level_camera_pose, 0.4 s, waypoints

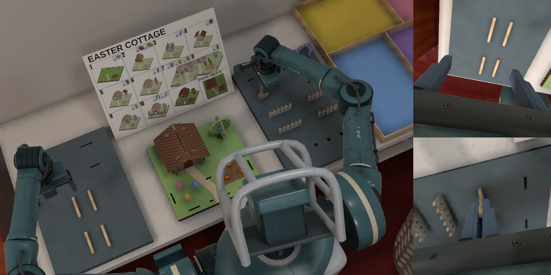R 120 1542 999, 0 100 0, -41 0 91, 4. L -457 1397 588, 0 100 0, 91 0 41, 90. Base. Camera 1614, -4 88 47, 100 4 0
R530886500500600500459500591004 L386849397500600500591500541090 B500500500

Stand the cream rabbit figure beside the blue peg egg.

R529876498500600501459500591000
